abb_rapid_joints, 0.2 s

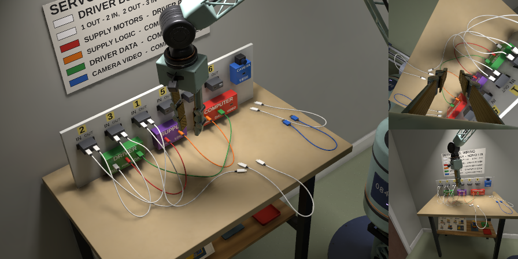R joints 28 25 98 -4 59 128, 660 -363 205, -5 -4 -100, 43 -90 1, 42. Torso joints 61. Base. Camera 1314 684 1198, -41 -65 -64, -81 59 -8
MoveAbsJ [28.3,25.0,97.6,-4.1,58.9,128.3], vmax, fine, tool0;
g_MoveTo 41.9;
Set_torso [60.6];
Set_base [0.0,0.0,0.0];

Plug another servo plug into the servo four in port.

MoveAbsJ [28.1,23.6,99.7,-3.4,59.9,137.5], vmax, fine, tool0;
Set_base [0.0,-0.1,0.0];
